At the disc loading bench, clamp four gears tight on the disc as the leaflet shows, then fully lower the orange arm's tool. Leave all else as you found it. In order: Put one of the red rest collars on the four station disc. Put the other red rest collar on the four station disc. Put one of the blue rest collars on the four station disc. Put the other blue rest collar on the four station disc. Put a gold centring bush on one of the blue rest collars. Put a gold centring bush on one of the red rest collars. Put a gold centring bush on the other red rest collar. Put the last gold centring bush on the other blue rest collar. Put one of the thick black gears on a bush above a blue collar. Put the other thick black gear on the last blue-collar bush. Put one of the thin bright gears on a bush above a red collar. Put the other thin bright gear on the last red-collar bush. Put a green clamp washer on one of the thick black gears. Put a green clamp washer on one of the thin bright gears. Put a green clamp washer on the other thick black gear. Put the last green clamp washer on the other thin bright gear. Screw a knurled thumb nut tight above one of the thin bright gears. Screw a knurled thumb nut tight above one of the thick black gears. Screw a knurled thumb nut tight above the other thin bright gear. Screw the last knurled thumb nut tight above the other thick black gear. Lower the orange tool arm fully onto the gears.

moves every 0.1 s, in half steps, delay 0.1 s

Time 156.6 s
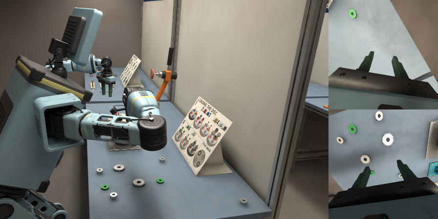C519 R470641544500600500474500596076e492596471 L412634701500600500421500561052e337590684

R535542420
R533552429
R526566445
R518574463e472510461
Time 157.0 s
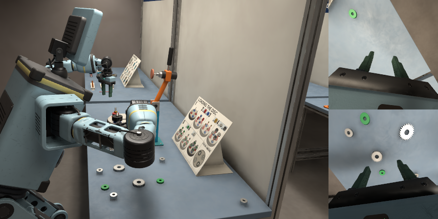C519 R477650528500600501473499596076e482601451 L412634701500600500421500561052e338590684

R508570484
R503556495
R501542498
R502526500
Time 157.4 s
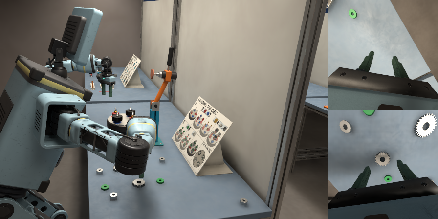C519 R480665523500600500473500596076e478604446 L412634701500600500421500561052e337590684

hold
R500502500
hold
hold
R500506500500500500497
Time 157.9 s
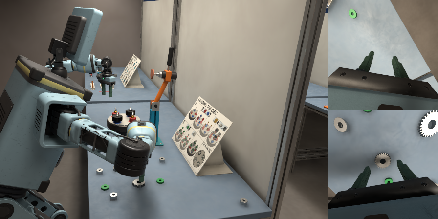C519 R480669523500600500473500596076e478605446 L412634701500600500421500561052e337590684

R498514499500500500495
R498522499
R496528499500500500497
R498530499
